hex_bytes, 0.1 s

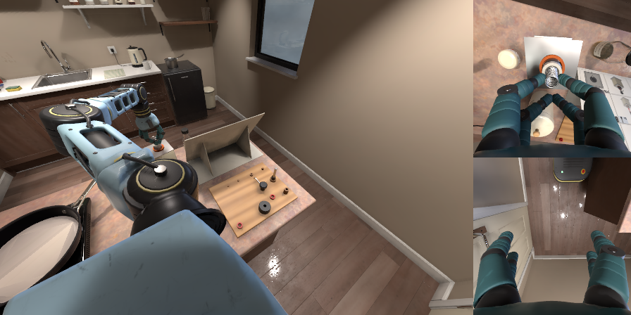R 495 297 -57, 0 100 0, -53 0 85, 112, tips 19 -66 131, 19 66 131, -19 66 131, -19 -66 131. L -379 465 580, 0 100 0, 72 0 69, 15, tips 18 15 131, 19 -16 131, -19 -5 131, -19 7 131. Base. Head 58 45. Camera 1581, 0 71 71, 100 0 0

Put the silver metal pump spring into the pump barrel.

8008008008008008000008008008008008008008008008008008008007FF7FE81D800800800FFE800800800800800800800800800800800800800800800800800
